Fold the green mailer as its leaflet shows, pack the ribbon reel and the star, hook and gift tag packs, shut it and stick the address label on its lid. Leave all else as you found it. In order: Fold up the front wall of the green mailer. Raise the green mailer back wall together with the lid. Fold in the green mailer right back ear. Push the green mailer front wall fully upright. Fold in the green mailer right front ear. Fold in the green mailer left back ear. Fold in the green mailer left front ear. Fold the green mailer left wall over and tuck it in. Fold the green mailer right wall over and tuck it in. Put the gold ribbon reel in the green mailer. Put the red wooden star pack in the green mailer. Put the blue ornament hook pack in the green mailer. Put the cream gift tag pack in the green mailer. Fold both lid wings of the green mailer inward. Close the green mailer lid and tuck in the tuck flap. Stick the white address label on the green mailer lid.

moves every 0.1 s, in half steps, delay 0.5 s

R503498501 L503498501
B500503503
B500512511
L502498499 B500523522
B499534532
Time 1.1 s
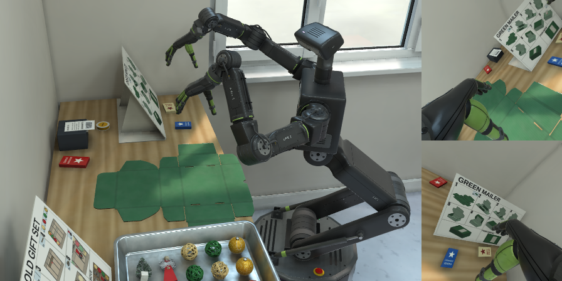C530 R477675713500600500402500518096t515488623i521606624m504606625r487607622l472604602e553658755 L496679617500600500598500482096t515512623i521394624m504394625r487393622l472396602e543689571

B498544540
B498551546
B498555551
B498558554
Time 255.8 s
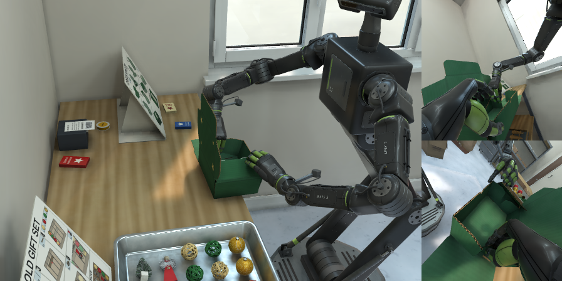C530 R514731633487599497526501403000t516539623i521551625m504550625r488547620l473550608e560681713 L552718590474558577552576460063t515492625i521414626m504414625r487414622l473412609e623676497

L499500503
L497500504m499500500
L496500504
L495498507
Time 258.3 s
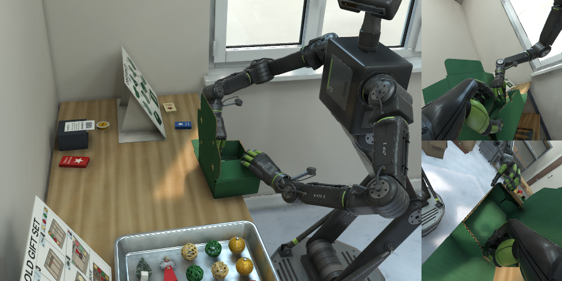C530 R514731633487599497526501403000t516539623i521551625m504550625r488547620l473550608e560681713 L547718591469560574553575461056t516487625i521417626m504415625r487418622l473417609e622678499

L498500501484492495500
L496500502484490495500
L496502502486490494500t499499500i500502500m500503500l500505500
L497502504486492494500l500508500
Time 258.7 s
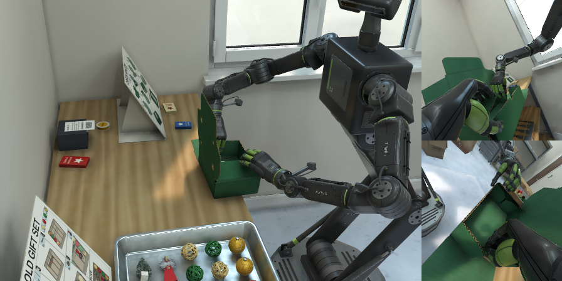C530 R514731633487599497526501403000t516539623i521551625m504550625r488547620l473550608e560681713 L547718591468566568558570458059t516489625i521416626m505415625r487415622l473414610e624678498

L498502505484494495500
L497502504484494495500
Rt495529486i497478488 L496502504484494495500
L496502506484494495500
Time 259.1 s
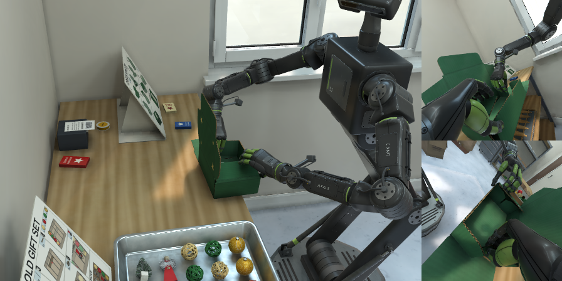C530 R514731633487599497526501403000t516539623i521551625m504550625r488547620l473550608e560681713 L546719591467574558562564454060t516490625i521416626m504415625r487414622l472413609e626680499

L498502505482494496500
L497504504483494493500
L496504504483494493500
L496504504483496493500
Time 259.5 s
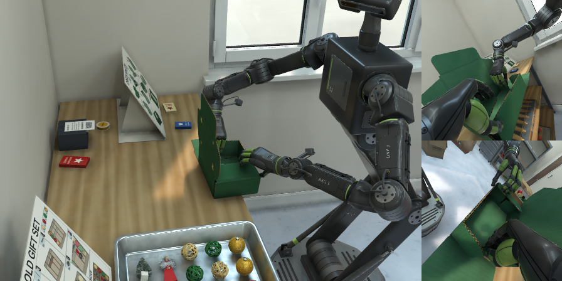C530 R514731633487599497526501403000t516539623i521551625m504550625r488547620l473550608e560681713 L545719592467582546568554451057t516489625i521418626m504416625r487414622l473421609e626682500

L496504504485498492500
L496506502486498489500
L497506504487498487500
L497506504487498488500
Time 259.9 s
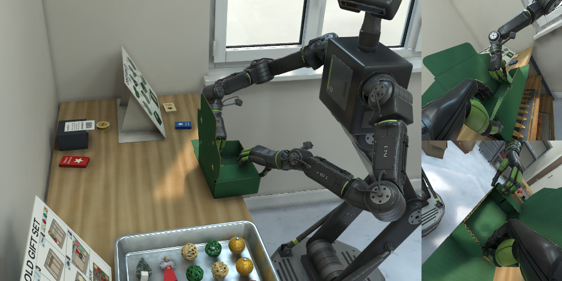C530 R514731633487599497526501403000t516539624i522551625m504550625r488547620l473550608e560681713 L545720592469589534573545448057t515489625i521418626m504417625r487414622l473421609e623685502

L497506504489500492500
L498504501493500495500
hold
L500500500499500498500
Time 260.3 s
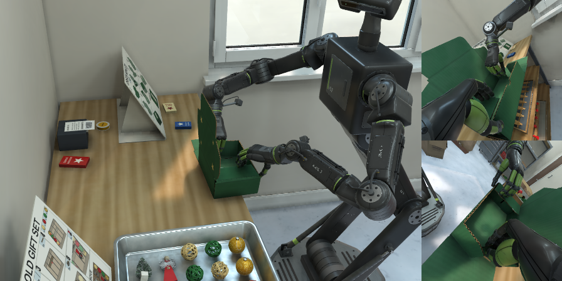C530 R514731633487599497526501403000t516539624i522551625m504550625r488547620l473550608e560681713 L544721592473593524576536446056t516489625i521418626m504418625r487414622l473421609e618686504

hold
hold
L500498500496500496500
L500494500492500488500
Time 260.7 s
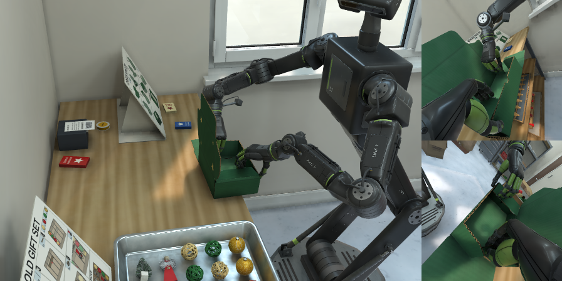C530 R514731634487599497526501403000t516539624i522551625m504550625r488547620l473550608e560681713 L544723593480597515579525444056t515489625i521418626m504418625r487414622l473421609e613685506

L500488500487500484500t500502500i500497500m500497501l500491500
L500486500485500479500
L498486501484500477500i500498500m500498500
L496486502482502478500
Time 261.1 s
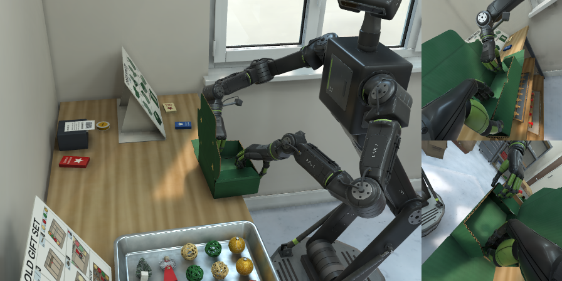C530 R514731634487599497526501403000t516539624i522551625m504550625r488547620l473550608e560681713 L544723593480597515579524444056t515489625i521418626m504418625r487414622l473421609e612685506

L495488503482504478500
L493490504484506477500
L493490504484506477500t500501500i500499500
L494490501484508481500
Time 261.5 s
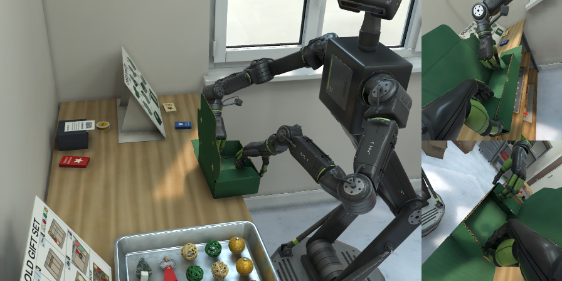C530 R514731633487599497526501403000t516539624i522551625m504550625r488547620l473550608e560681713 L545721592491599506581511442060t515490625i521416626m504415626r487414622l472413609e605683508

L502500499505498506500
L506504499
hold
L502500499500500500500
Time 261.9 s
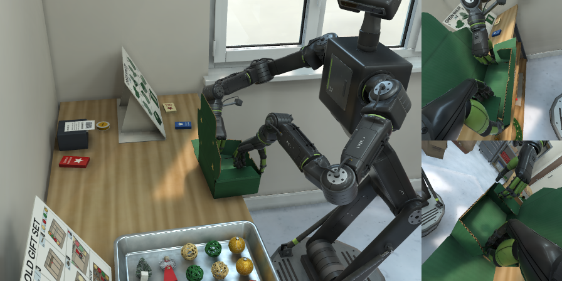C530 R514731633487599497526501403000t516539624i522551625m504550625r488547620l473550608e560681713 L544719592506600495580492441061t515491625i521415626m504415625r487414622l472412609e594679513

hold
hold
L500500500496502496500
L497500499493506490500
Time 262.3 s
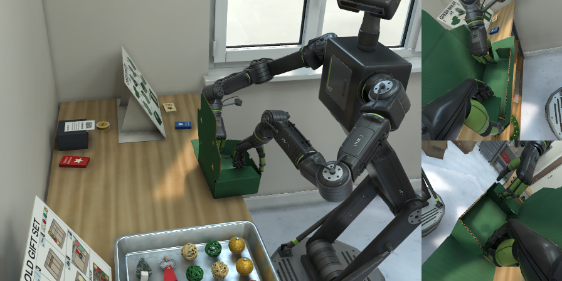C530 R514731634487599497526501403000t515538624i522551625m504550625r488548621l473550608e560681713 L544718592511599492579487440062t515491625i521414626m504414625r487414622l472412609e593679514

L495498498489510488500
L492498497489516488500m499500501
L490498494494522492500
L487500488496526496500
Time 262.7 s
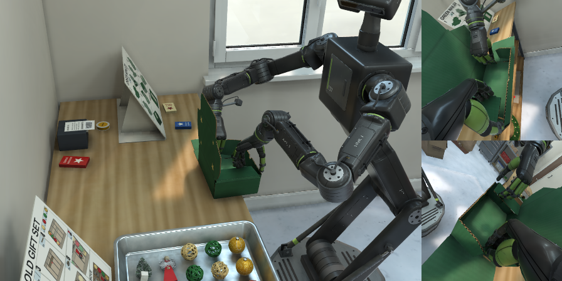C530 R514731634487599497526501403000t515539624i522551625m504550625r488548620l473550608e560681713 L544718592510599492579487440062t515491625i521414626m504414625r487414622l472412609e593679514

L487502487497528499500
L487502487499530498500
L484502486500530500500m499497501
L481502485501530502500
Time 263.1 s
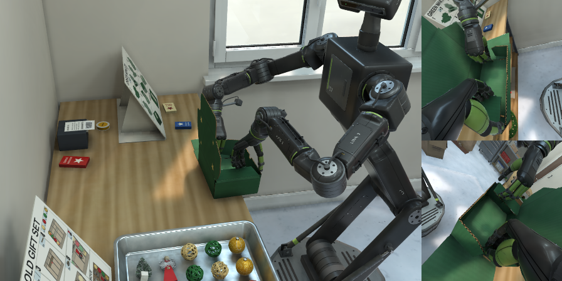C530 R514731634487599497526501403000t515538624i522551625m504550625r488548621l473550608e560681713 L543718592517597484573477435062t515491625i521414626m504415625r487414622l472412609e588676517

L481502485503530501500m500496501
L482502487503530501500
L482502487503530501500m500496500
L485502488504528503500
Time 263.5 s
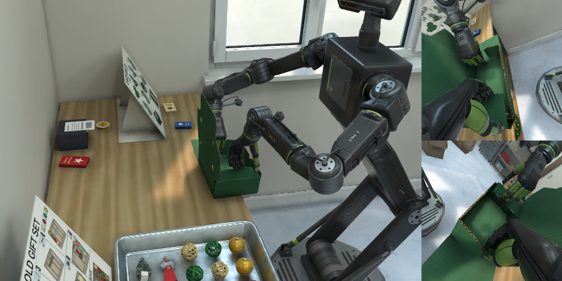C530 R514731634487599497526501403000t515538624i522551625m504550625r488548621l473550608e560681713 L541718590516597479559474424061t515491625i521414626m504417625r487414622l472412609e586674517

L489504488511518504500
L495508489519508506500
L501510488526504507500
L503510487529500508500
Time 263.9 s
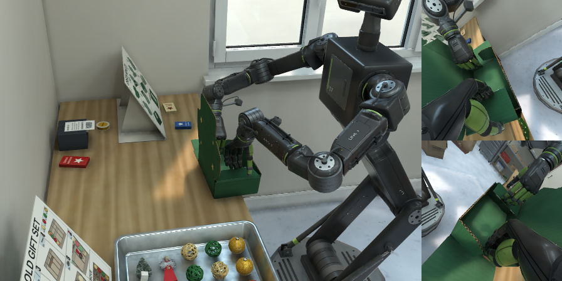C530 R514731634487599497526501403000t515538624i522551625m504550625r488548621l473550608e560681713 L537718587510597478540475412062t515491625i521414626m504416626r487414622l472412609e585673517

L502510490529500508500
Rt496529486m500496499 L501510493529500508500m499501501
L502512495529498508500
L503512496529498508500m500501500
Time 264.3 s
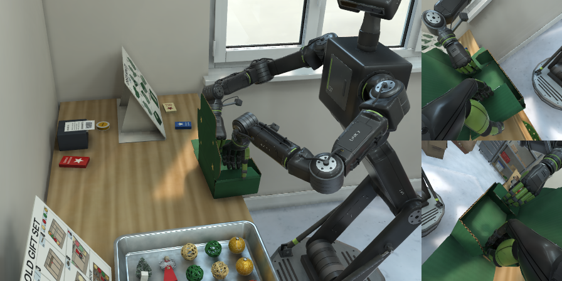C530 R514731634487599497526501403000t515538624i522551625m504550625r488548621l473550608e560681713 L534718585505598483525482405063t515491625i521414626m504413625r487414622l472412609e587674516

L501512497523500506500m500501500
Rm501495497 L499510498515500504500m501501500
L500506500508498503500
L500502500m500502500
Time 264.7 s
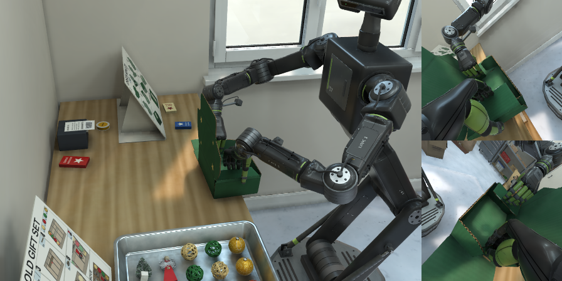C530 R514731633487599497526501403000t515538624i522551625m504550625r488548621l473550608e560681713 L534721584498600506524507403063t515491625i521414626m504412625r487414622l472412609e596679511

hold
hold
L501502502496500497500t500491500i500509500m500505500r500505500l500506500
L501506502492500497500
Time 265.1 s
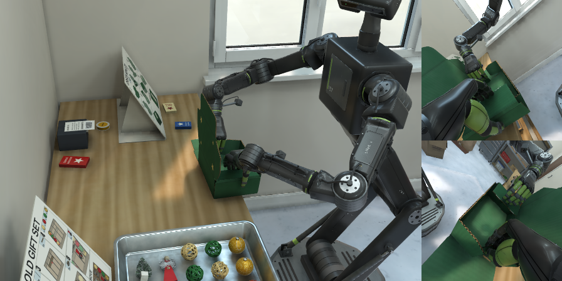C530 R514731633487599497526501403000t515538624i522551625m504549625r488548621l473550608e560681713 L534723584494597523523524406063t515491625i521414626m504413625r487414622l472412609e602683510

L499508503487500497500t500502500i500504500m500505500r500505500l500505500
L498512501484500495500i500504500m500505500r500505500l500504500e481486503
L500514500484498495500i500504500m500505500
L501518497484498495500i500505500m500505500
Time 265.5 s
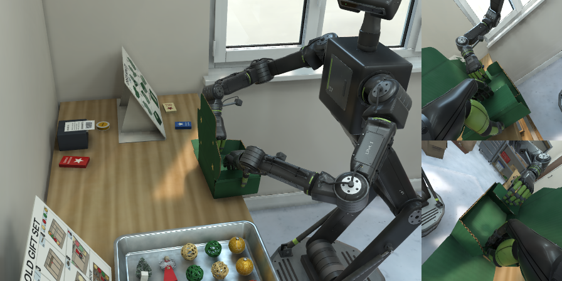C530 R514731634487599497526501403000t515538624i522551625m505550625r488548621l473550608e560681713 L533723584493597525524525406062t515491625i521414626m504414625r487414622l472412609e603684510

L501516497485500496500t500497500i500502500m500501500
L502516495485500496500t500494499i500503499m500502499
L501516493487498496500m500501500
L501516493489500496500r500501500
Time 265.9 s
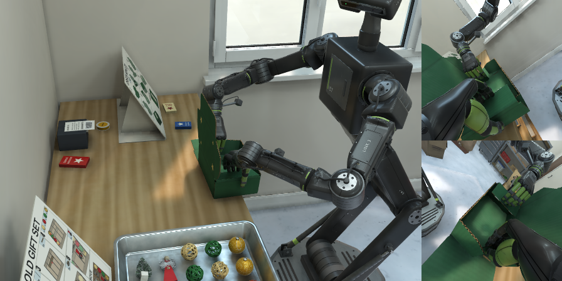C530 R514731634487599497526501403000t515538624i522551625m505550625r488548621l473550608e560681713 L533724584496599516524517404059t515491625i521419626m504416625r487421622l473419609e600682511

L503516492492500497500t500499500
hold
hold
R501512502
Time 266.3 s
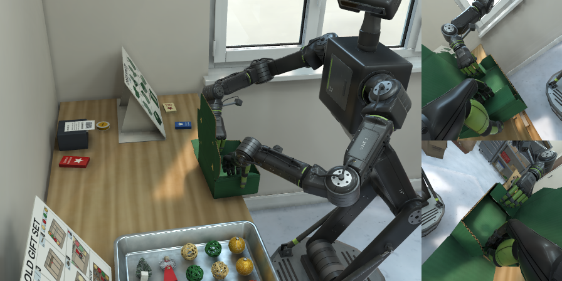C530 R514731634487599497526501403000t515538624i522551625m505550625r488548621l473550608e560681713 L533726584498600507525508403055t515488625i521419625m504417625r487422621l473421609e597680512

hold
Rt497529486m500496498
hold
hold
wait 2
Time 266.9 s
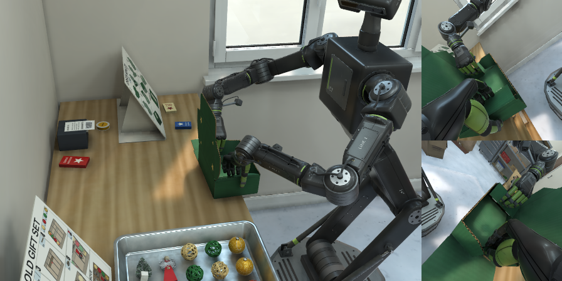C530 R514731634487599497526501403000t515538624i522551625m504550625r488548621l473550608e560681713 L533726584498600506525506403053t515486624i522419625m504417625r487422621l473421609e596680512

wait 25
L503512492496498497500
L504510489499498498500
L504508489504500500500
L504506487507500501500r500501500
L504502487509498500500
L504500489510498502500
Rt498529486i497478488r501496498 L503498492510498502500t500496500i499508500m500506500l500503500
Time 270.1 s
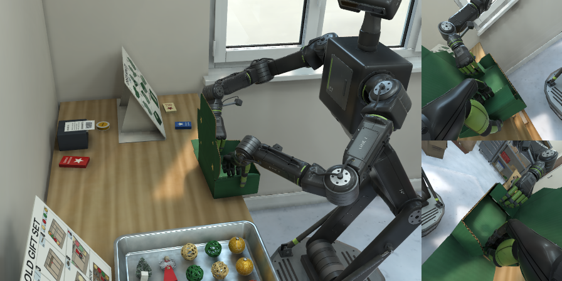C530 R514731634487599497526501403000t515538624i522551625m504550625r488548621l473550608e560681713 L533726584498600506525506403053t515486624i522419625m504417625r487422622l473421609e596680512

R501510502 L503498492510500502500l500504500
L501498493511500504500t500496500m500506500l500504500
L501498493511498504500t500497500i500506500r500501500l500503500
L502498495511498504500t500496499i500507499m500505499l500503500
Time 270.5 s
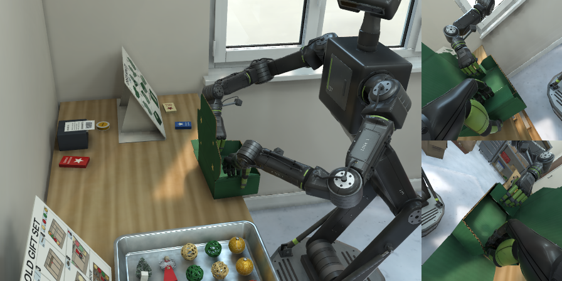C530 R514731634487599497526501403000t515538624i522551624m504550625r487548621l473550608e560681713 L534726583497599512525512404054t515486624i521418625m504416625r487421622l473421609e599681511

L502498495511500504500i500507499m500505499r500501500l500503500
L501498497511500504500t500502500i501500500m500502500l500495500
L502498499513500503500i500498500
R502510504 L501498502512500501500t499503501
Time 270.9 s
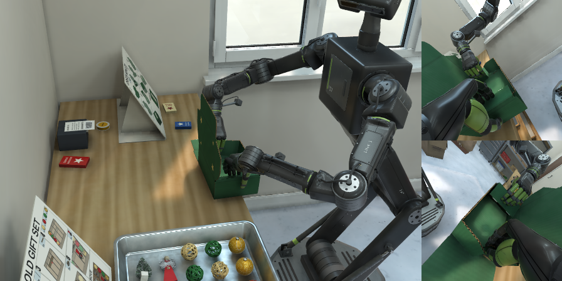C530 R514731633487599497526501403000t515538624i521551624m504550625r488548621l473550608e560681712 L534726583495598521525521405047t515483624i521422625m504420626r487423622l473424609e602683510

L502498504508500503500
L500498504505500502500
L500498504
L502498504503500501500t500499500
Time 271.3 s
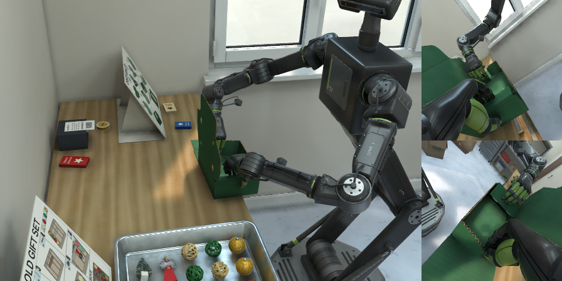C530 R514731633487599497526501403000t515538624i521551625m504550625r488548621l473550608e560681712 L534725582493596529524529408041t515480624i521426625m504424625r487423622l472426609e605684509

hold
L501500502
Lt501497500
hold
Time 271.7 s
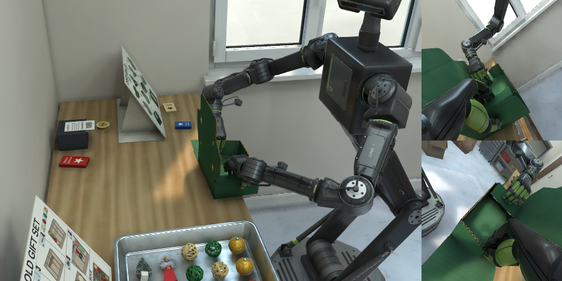C530 R514731633487599497526501403000t515538624i521551625m504550625r488548621l473550608e560681713 L534725583491593535524536410045t515484625i521423625m504424625r487424622l473421609e607686510

Lt501497499
Lt501497499
hold
L500498504t501496500
L499498507
L498498510
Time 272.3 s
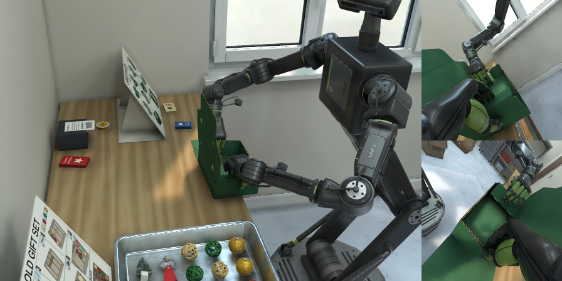C530 R514731633487599497526501403000t515538624i521551625m504550625r488548621l473550608e560681713 L534725583491593536524537410046t515484624i521423625m504424625r487424622l473421609e607687510

L498498510
L499498512t501494500
L499498512t501493500
R502512504 Lt500492499
Lt500491499
Lt500490499
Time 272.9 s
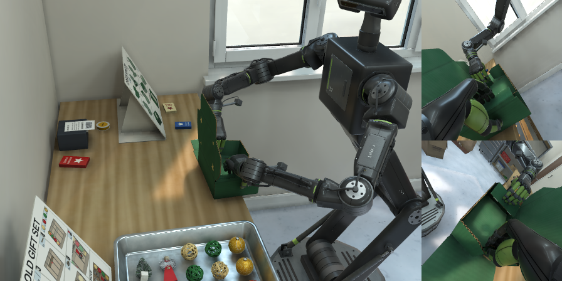C530 R514731633487599497526501403000t515538624i521551625m504550625r488548621l473550608e560681713 L533725583491593536524537410047t515485624i521423625m504424625r487424622l473421609e607687510

Lt499489499
hold
Lt499488499
hold
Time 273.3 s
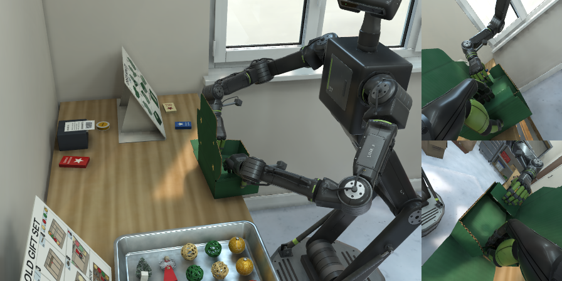C530 R513731633487599497526501403000t515538624i521551625m504550625r488548620l473550608e560681713 L533725584491593536524537410048t516487625i521423625m504424625r487424622l473421609e606687511

R502508504 L499498503t499488499
R502506504501500497500t499529486r501498499 Lt499488498
R502504504502500495500 L499498503t498488498
R501500502502498495500 L501498502m500501499
R500500500502498495500
R500498500r500499500 Li500501501m500502499
R503498501501500497500 Lt499491499m500503499
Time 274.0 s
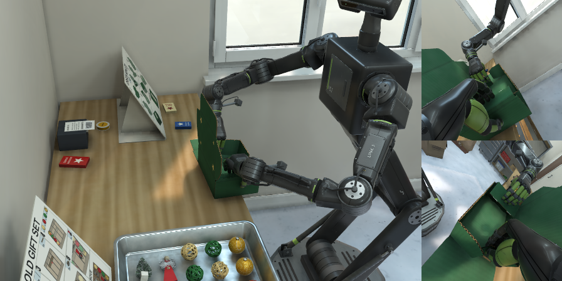C530 R513731633487599498526501403000t515538624i521551625m504550625r488547620l473550608e560681713 L533725584491593536524537410046t516484625i521423625m504423626r487424622l473421609e606687510

Lt499492499i500502500
Lm499504500
R502498499 Lt499493499i501503499
hold
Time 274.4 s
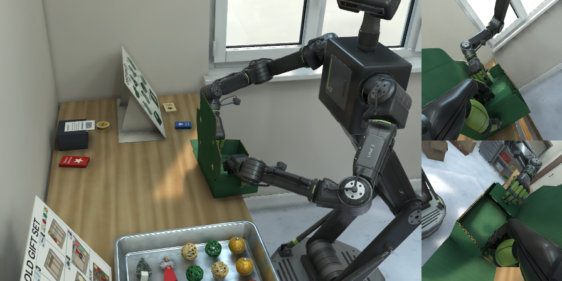C530 R513730634491600499526501403000t516538624i521551625m504550625r489547620l473550608e559681711 L533725584491593536524537410044t515481624i521422625m504422625r487424622l473421609e607687510

R502496499 Lt500494500
R500496500501498497500 L502498499m500503499
R499494498 L503498496m501503499
R499494498501500497500 Lt500494499
R500494500500500496500 Lt500496499
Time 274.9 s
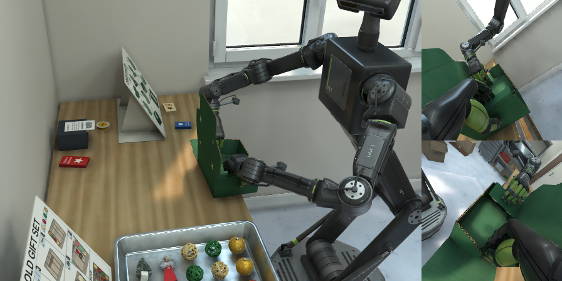C530 R513730634492600499525501403000t516538624i521551625m504550625r488547621l473550608e558681711 L533725584491593536524537410043t514481624i521424625m503423625r487424622l473421609e607687510

R500494500t500529486r500497499 Li499501501
R500496500 Lt500497499m500502500
R500498500502500499500 Lt500498499
hold
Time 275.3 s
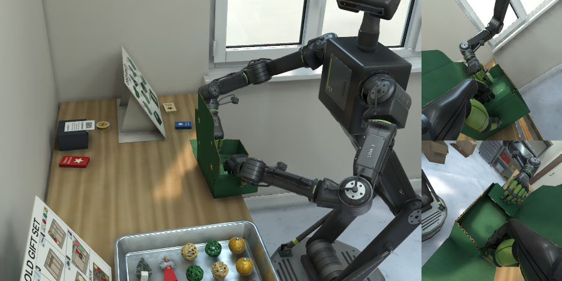C530 R512730633493600499526501403000t515538624i521551625m504550625r488548621l473550608e558680710 L533725584491593536524537410041t515480625i522424625m504424625r487424622l473421609e607687510

Lt500499499m500500501
Lt500499500i500500499
Lt500500501
Rr501496498 L503498501m500499500
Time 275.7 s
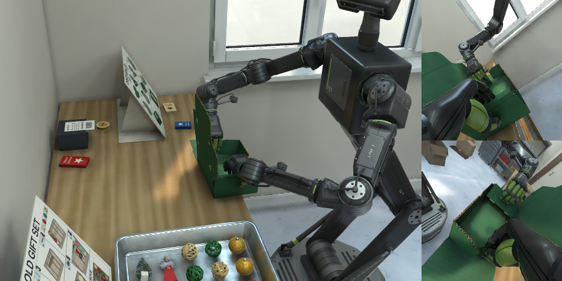C530 R512729633495600499526500403000t516538624i521551625m504550625r488548621l473550608e557680710 L533725584491593536524537410040t515480624i521424626m504425625r487424622l473421609e607687510

Lt500501500i500499500
L502498499
hold
Lt500501500m500500499
hold
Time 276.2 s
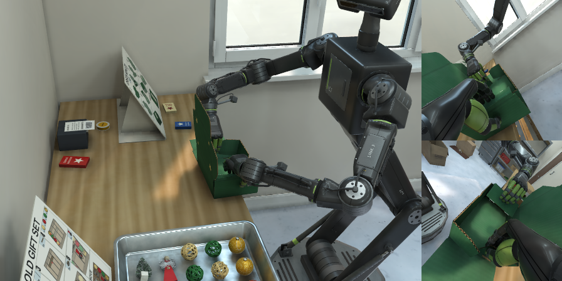C530 R512729633496600500526501403000t516538624i521551625m504550625r488548621l473550608e557680709 L533725584491593536524537410041t515481624i521425625m504425626r487424622l473421609e607687510

L503498501
hold
L502498504497500499500
L500496504496500500500
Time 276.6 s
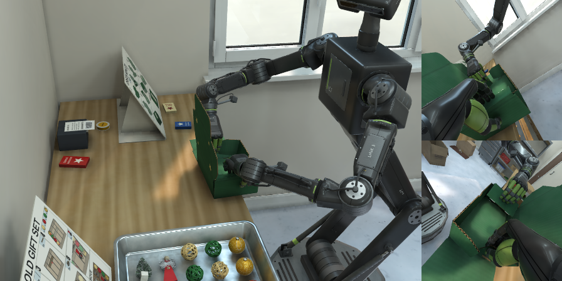C530 R512729633496600500526501403000t516538624i521551625m504550625r488548621l473550608e557680709 L533725584491593536524537410043t515482624i521424625m504424626r487424622l473421609e607687510

L501494506496500500500
L499496507496498500500m500500501
L498498505493498499500
L500498504490500498500t501499500m500500501
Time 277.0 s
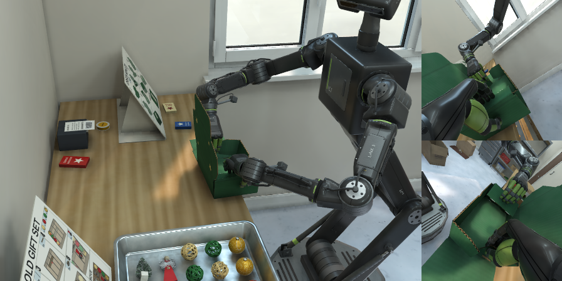C530 R512729633496600500526501403000t516538624i521551625m504550625r488548621l473550608e557680709 L534725584491593536524537410044t515482624i521424625m504424625r487424622l473421609e607687510

L500500504490500498500
L500502504490500498500
L500502504489500496500e485488501
L502502504489500496500
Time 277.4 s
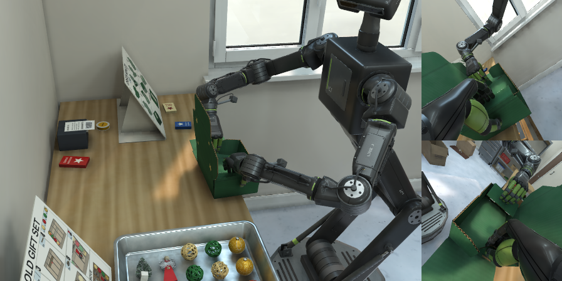C530 R512729633496600500526501403000t516538624i521551625m504550625r488548621l473550608e557680709 L533725585491594532525534409045t515483624i521424625m504423625r487424622l473421609e606686510

L502502504490500498500
L502502504490500498500t500498500
L502502504489500496500m500500499
L502502504489500496500
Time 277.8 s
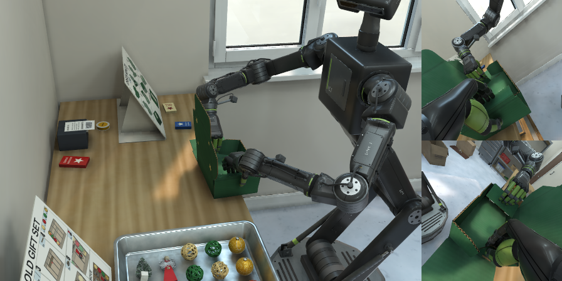C530 R512729633496600500526501403000t516538624i521551625m504550625r488548621l473550608e557680709 L533725585493596525525526407045t515483624i521424625m504423626r487424622l473421609e603684510

R503498501 L502500504492500497500
L501500502493500499500m500501500
Lt499499500
L503500501
